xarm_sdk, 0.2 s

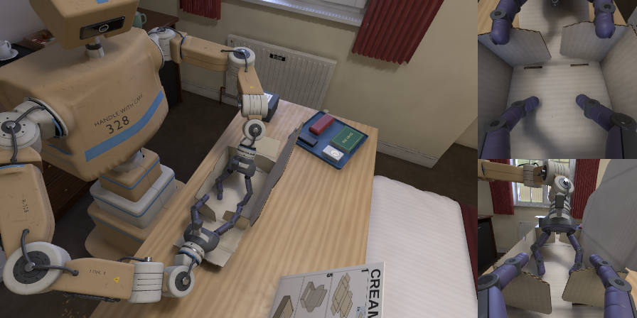R 465 -103 80, -2 100 -5, 100 2 2, 87, tips 0 -48 147, 0 55 152. L 466 -35 18, 1 -66 -75, -100 -2 0, 51, tips 0 34 146, 0 -34 147. Base. Camera 644 -485 736, -23 64 -73, 91 41 7
right.set_servo_cartesian([464.8, -103.3, 80.2, 161.1, -86.9, 110.0])
right.set_gripper_position(585)
right.move_thumb(0.0, -48.5, 147.1)
right.move_index(0.0, 55.0, 151.8)
left.set_servo_cartesian([466.3, -35.5, 17.9, -179.7, -41.1, -89.2])
left.set_gripper_position(345)
left.move_thumb(0.0, 34.1, 146.3)
left.move_index(0.0, -33.7, 146.8)
base.move(0.0, 0.0, 0.0)

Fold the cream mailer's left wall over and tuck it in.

right.set_servo_cartesian([464.6, -104.0, 72.6, 184.3, -86.9, 86.8])
right.set_gripper_position(551)
right.move_thumb(0.0, -44.7, 146.2)
right.move_index(0.0, 53.6, 150.8)
left.set_servo_cartesian([465.3, -33.8, 8.8, -180.0, -40.2, -88.8])
left.set_gripper_position(343)
left.move_thumb(0.0, 34.1, 146.9)
left.move_index(0.0, -33.0, 146.9)
base.move(0.2, -0.1, 0.0)
